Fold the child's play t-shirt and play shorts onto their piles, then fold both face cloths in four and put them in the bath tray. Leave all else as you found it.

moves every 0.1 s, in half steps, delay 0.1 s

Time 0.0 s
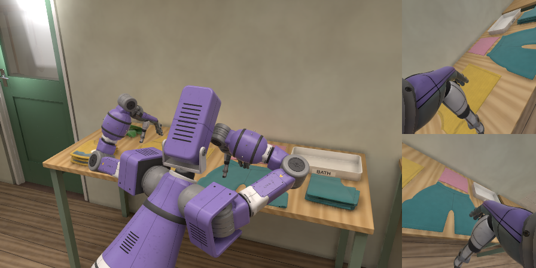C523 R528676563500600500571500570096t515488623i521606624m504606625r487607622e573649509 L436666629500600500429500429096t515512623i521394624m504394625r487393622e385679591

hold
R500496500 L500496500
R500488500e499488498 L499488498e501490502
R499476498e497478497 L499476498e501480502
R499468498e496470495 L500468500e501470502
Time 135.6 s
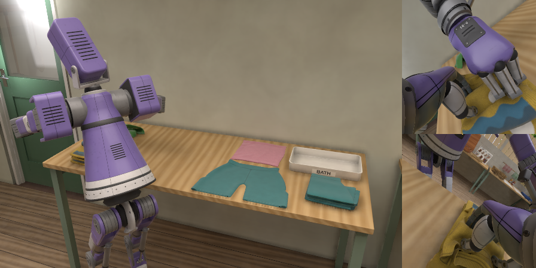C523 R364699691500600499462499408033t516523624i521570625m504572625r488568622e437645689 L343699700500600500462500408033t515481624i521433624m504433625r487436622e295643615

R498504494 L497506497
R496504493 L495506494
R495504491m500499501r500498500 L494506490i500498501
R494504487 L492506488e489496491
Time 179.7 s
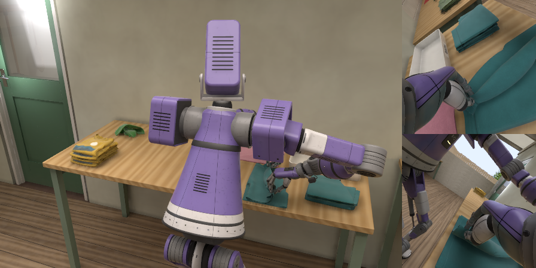C523 R573706566468594510412467534000t515542622i521556624m504558624r487554621e630633496 L582709632468594508408467523002t516460623i521444625m504442626r488448622e508638615

R509524495503502500500 L507512496500498503500
R506514498503500500500 L503508497
hold
hold
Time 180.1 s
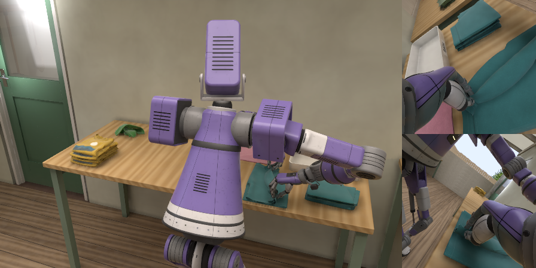C523 R575711565468594513412466534000t515542622i521556624m504558624r487554621e630634495 L583712631466594508409465522002t516460623i521444625m504442626r488448622e511639612

hold
R503504500 L502504499
R504508499 L503508497499500498500
R506506498496500493500t501505498i500496498m500499500r500502500 L505506496498500491500t501491497i499506498m500504498r500498500
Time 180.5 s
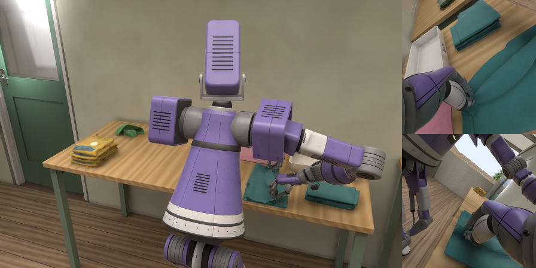C523 R576711565468594513412466534000t515542622i521556624m504558624r487554621e629634495 L583713631466594508409466522002t516460623i521444625m504442626r488448622e511640612

R509504498493500482500t500496501i500501500m500502501r500505500 L507504496497502481500t500499500i500501500m500501499r500494500e472506516
R510502497490500477500t500485502i500510501m500508501r501510500 L507504496495504476500t499511501i500492500m500493499r500486500
R510502497489500475500t500489502i500506501m500504501r500506500 L508504493492504475500t499506501i500497500m500498500r500494500
R512502495490500477500t500487502i500509501m500507501r500509500 L511504491492504475500t499511501i500492500m500493500r500492500
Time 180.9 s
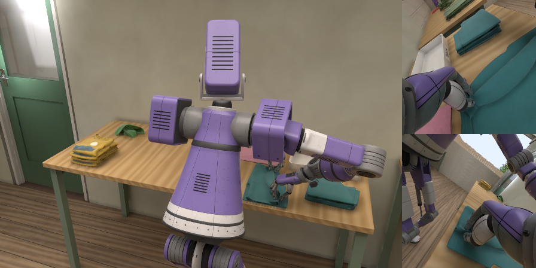C523 R578713565481598507409480536012t515534623i521561625m504563625r488561621e630633496 L586714630480598505405479524010t515465624i521440625m504440625r488439622e506641614

R513500494492500478500t500490501i500509500m500508500r500510500 L513502491493504477500t500511500i500490500m500490500r500491500
R516500494493500482500 L515500490494502481500r500490500
R522500492495500485500i500504500 L519500489495502485500
R525500489498500491500r500501500 L524502485498504491500
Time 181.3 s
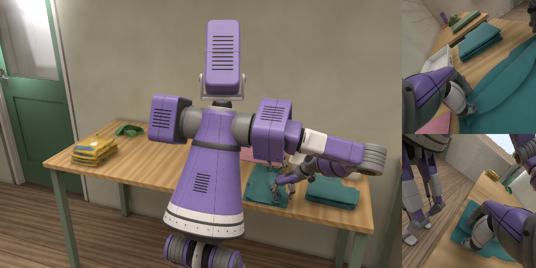C523 R582713563496600501407496536033t515523625i521571625m504571625r488572621e630632496 L589714627496600501404496527032t515476624i521430625m504430625r488429622e501646615

R525502489499500496500 L525502483499504496500
R526504488 L524502485500504497500
R526502488499500498500 L522500486
R523498490 L519498489500502500500
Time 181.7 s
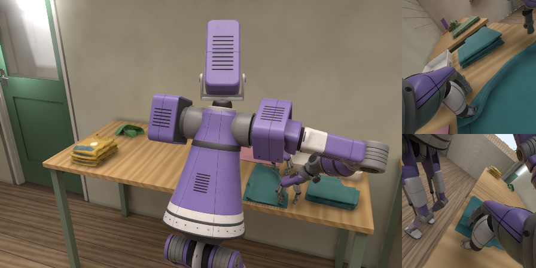C523 R588713561500600501407499536034t515522625i521571625m504572625r488572621e631628495 L595714624499600500405499530034t515477624i521429625m504429625r488428622e505648612

R520492493 L516494488
R516480494 L513480491
R510468497 L507466496
R498458501 L498456501e487474522
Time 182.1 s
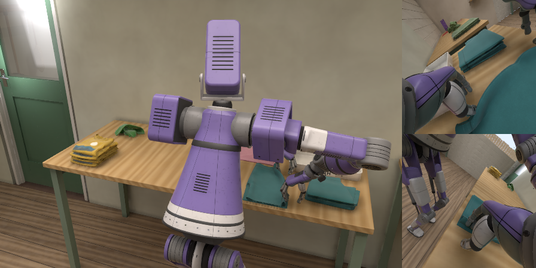C523 R592710559500600500407500537034t515522625i521571625m504572625r488572621e631625493 L598711622499600500405499531034t515477624i521429625m504429625r488428622e508646611

R488454505t500499500i500501500m500501500r500501500 L491452505t500501500i500499500m500499500r500499500
R480456507 L485454510
R475466508 L481464514
R485482507 L487480509
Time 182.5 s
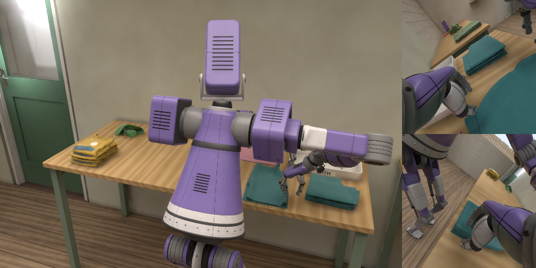C523 R589701560500600500407500536036t515521625i521572625m504572625r488573621e631620491 L596701623499600500405499531035t515478624i521428625m504428625r488427622e504641616

hold
R500500500
hold
hold
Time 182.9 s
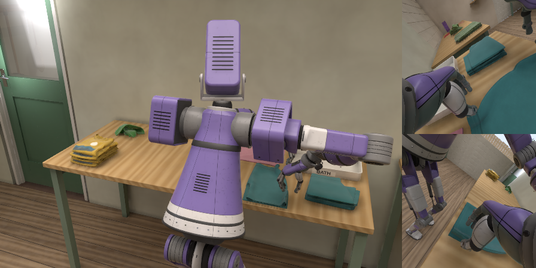C523 R588699561500600500407500536036t515521625i521572625m504573625r488573621e631620492 L595700624499600500405499531035t515478624i521428625m504428625r488427622e502640617

hold
R502498509500504500500i500501500 L491500505500496500500t500501500i500499500
R504494520498510501500t500499500m500501500r500501500 L482498507500490500500m500499500r500499500
R504492526498514501500 L477498510499488498500
R504492529500516500500t500498500i500501500r500502500 L474498512499486498500t500501500i500499500m500499500
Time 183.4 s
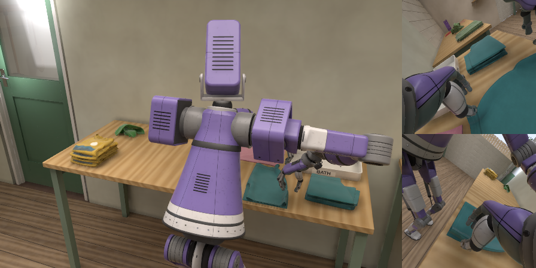C523 R588699563500600500408500540036t515521625i521573625m504573625r488573621e631621492 L593700625499600500404499527036t515479624i521427625m504428625r488427622e500640619

R506492532500516500500t500499500r500501500 L471498512498486501500
R507492533498518501500t500499500i500501500m500501500r500501500 L471496515498484501500t500502500i500499500m500499500r500499500
R509492535498520501500i500501500 L472496516498482501500e466488516
R509494538500520500500t500499500i500501500m500501500r500501500 L471496515500482500500i500499500m500499500e465486514
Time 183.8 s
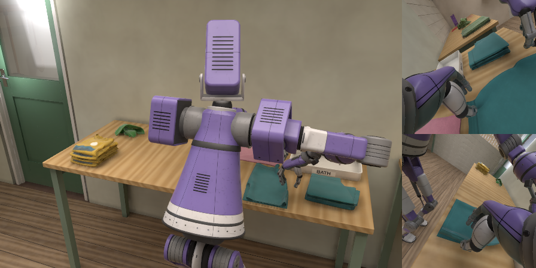C523 R589697569499600499414500551039t515520625i521574625m504574625r487574621e631624494 L587699628499600499401500516038t515480624i521426625m504426625r487426622e492640622

R507494542500522500500i500501500 L469498513499482498500e464492513
R505496546498524501500t500499500m500501500r500501500 L469500513497480500500i500499500m500499500r500499500
R506498547498524501500e502520527 L472502514498478501500
R508498549500524500500 L475498514498478501500
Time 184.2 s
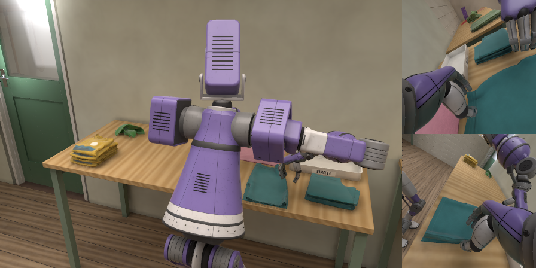C523 R591696579498600498424500565040t515519625i521575626m504575625r487575621e631628498 L580699631500600498400500502040t514481624i521425625m504425625r487425622e484638625

R506500550500526500500 L475498511497478500500
R505502551498526501500 L477500510499478498500t501501500
R503502556498526501500 L478502508500476500500
R503502558500528500500 L479502510498476501500
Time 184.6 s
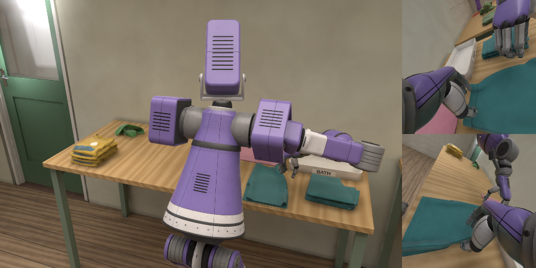C523 R592696590497600497438500578041t515519625i521575626m504575625r487576621e632633505 L575698633501600497401500485041t515481624i521425625m504425625r487425622e477637626

R503502558500528500500 L482502510497478500500
R503504556498526501500 L485504510497478500500
R502506554498526501500 L487506509497478500500
R502506551500526500500 L488506510497478500500
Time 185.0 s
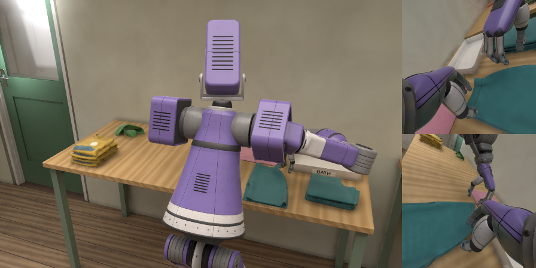C523 R593697603495600497456501590041t515519625i521575626m504575625r487576621e630640514 L571699635501600495406500467041t515481624i521425625m504425625r487425622e473638626

R501508550500524500500 L489506509498478501500
R499512548500522500500 L491506508498478501500
R499512548500522500500e489518539 L494508508497480500500e499502498
R499510545500520500500 L497508505497482500500
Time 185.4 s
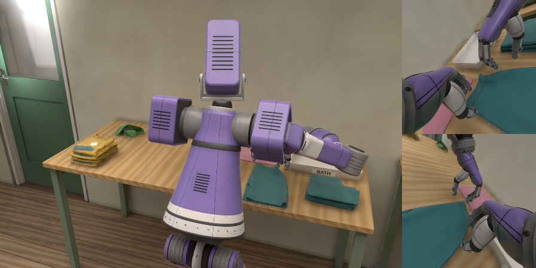C523 R593699614493600497474501596041t515519625i521575626m504575625r487576621e628646522 L568700637502600494413499451042t515481624i521425625m504425625r487425622e471640626

R498514541499518498500 L498510504500484500500
R496522535499518498500 L500514503501484502500
R495528534500516500500 L504522502500484503500
R494534529500514500500 L506532500498486501500
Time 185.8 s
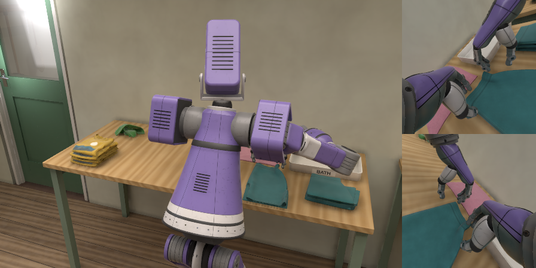C523 R592702623493600497488503599041t515519625i521575626m504575625r487576621e624650530 L568702638503600493420498440042t515482624i521425625m504425625r487425622e472642625

R494534526499512498500 L507536499498488501500
R494530524499510498500 L507534499498490501500
R496518514500506500500 L506520500
hold
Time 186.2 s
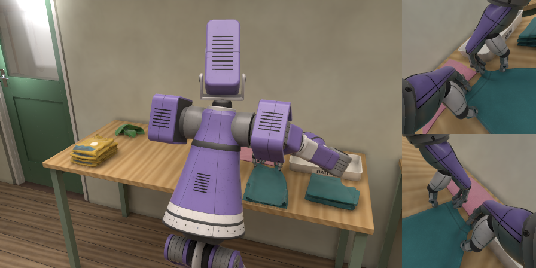C523 R591709630493600496498504600041t515519625i521575626m504575625r487576621e620655536 L569710638502600492426496433042t515482624i521425625m504425625r487425622e475646623

hold
hold
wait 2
L498500501
hold
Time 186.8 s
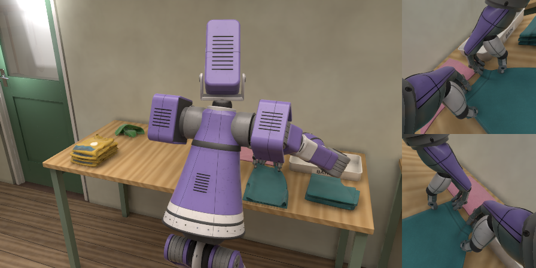C523 R591710630493600497499503600041t515519625i521575626m504575625r487576621e619656536 L569711638502600492426496432042t515482624i521425625m504425625r487425622e476647623

hold
hold
R497512500 L502510499
R494522502 L503520497
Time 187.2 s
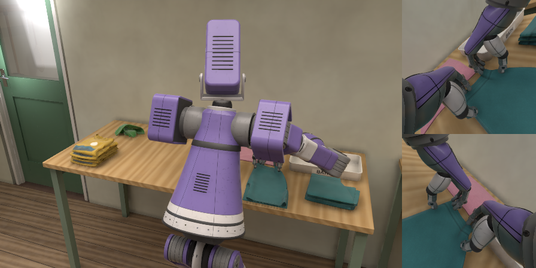C523 R591710630493600497499503600041t515519625i521575626m504575625r487576621e619656536 L569711638502600492426496432042t515482624i521425625m504425625r487425622e476647623

R494524502 L504524499
R497520503 L503520500
R497516500 L502516499
R497512500 L500512500
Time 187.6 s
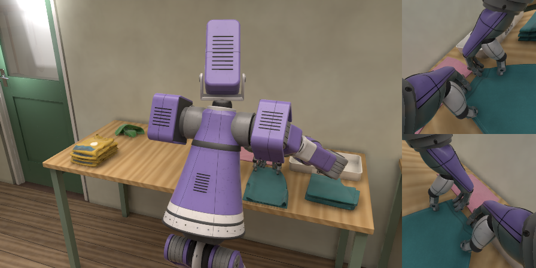C523 R590715630493600497499503600041t515519625i521575625m504575625r487576621e618658537 L570715638502600492426496432041t515482624i521425625m504425625r487425622e477649621

Ri500501500 L500510500i500499500
Rm501501501
Ri500502500 Lm500498501
Li500498501
Li500497501
Lt499500501
Rt500502500i500499501m500498501r500497500 Lt500498500i500501500m500501501r500502500
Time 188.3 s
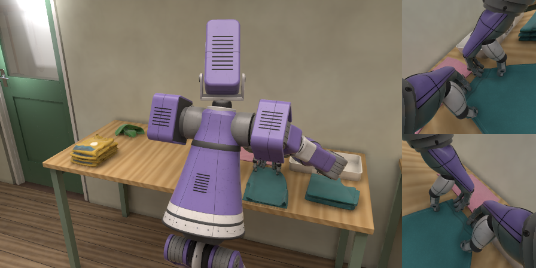C523 R590715631493600497499503600041t515519625i521575625m504575625r487576621e618658537 L570716638503600493426497432041t515482624i521426625m504426625r487425622e477650621

Rt501508499i500497500m500499500r500494500 L499510498t500495500i500502500r500506500
R500506497t501516497i500493499m500496499 L497510497t501487498i500507499m500503500r500507500
R500508494t502522494i500489497m500494498r500495500 L496510495t501480496i500511498m500505499
Rt501517495i499489498m500494499 L493510495t501481496i500512498m500506499r500504499
R502506496500500500500m500495500r500497500 L493510495500498503500t501487496i499511498m500506499r500504499
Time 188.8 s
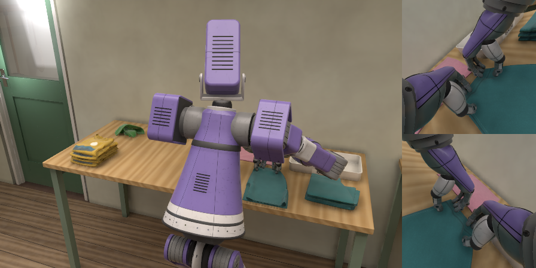C523 R589715630493600497499503600022t516533622i521569624m504571624r487570621e618658537 L570716638503600493426497432026t516471623i521430625m504429624r487431622e477650621

R502506496t500505499i500495499m500496500r500497500 L493508498501498502500t501492497i499509498m500505499r500505500e497498503
R502504493t500504500i500495499m500496500r500496500 L493508498t500495499i499508499m500505500r500505500
Ri500495499m500496500r500496500 Li500507499m500504500
R503506495502500499500t500504499i500495499m500496500r500496500 L493508498500500500500t500497500i500506499m500504500r500503500
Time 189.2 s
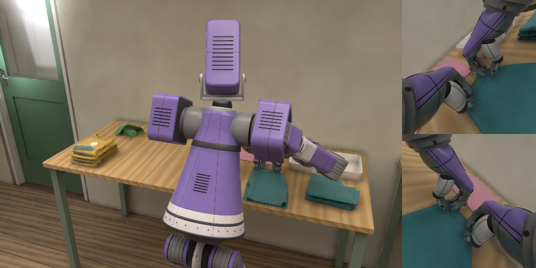C523 R589716630493600498498502600006t517543620i521562623m504566624r487566621e618659536 L570716638503600494427498432005t517457619i520439623m504436623r487436622e476650621

R503506495t500505498i500495499m500495499r500497500 L493508498t500496499i500506499m500504500r500504500
R502504493i500495499r500497500 L492508497t500496499i500506499m500504500r500504500
R502506493500502500500t500505499i499494499 L493508498500500500500t500496499i500506499m500504500
Rt500505499m500497500 L493508498t500496499i500507498m500504499r500503500
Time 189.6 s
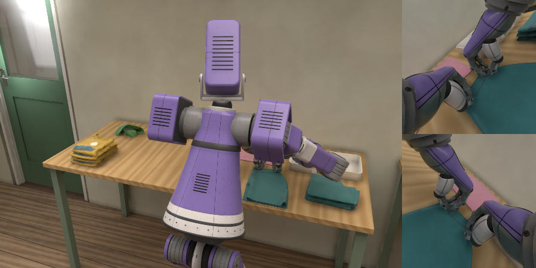C523 R589716629493600499498500600002t517544619i521560623m504563624r487561621e618659535 L569716637504600494427499432000t517455619i521443624m504439624r487441622e475650621

R502504496500500500500m500496500r500499500 L492508497t500495498m500504499r500503500
Rt500506498i500493498m500495499r500498500 L493508498501498502500t499495498i499507498m500504499r500503500
R505506496502500499500 Li499507498
Rt500507498i500492498r500498500 L496508501500500500500t499495499
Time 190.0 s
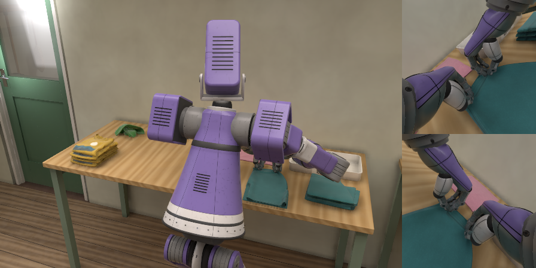C523 R589715629493600501498499600001t517545620i520559624m504561624r487560621e618659534 L569716637505600495427501432000t518453619i521445624m504442624r487444622e474651621

Rm500497500r500498500 Li500507497m501504499r500502500
Lt500494498
Rt500507497i499491497m500497500r500498500 Li499508497r500502500
Rt500508497 Lt500493497m500504499
